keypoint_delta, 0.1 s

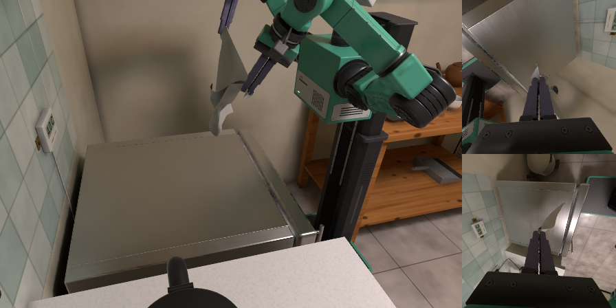R -17 222 967, -27 93 -24, 93 31 19, 2. L 46 282 698, -42 86 28, -88 -46 9, 2. Camera 598, 1 55 83, 100 -2 0

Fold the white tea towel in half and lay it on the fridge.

R494503504509503504501499502 L500487501511510482502505477
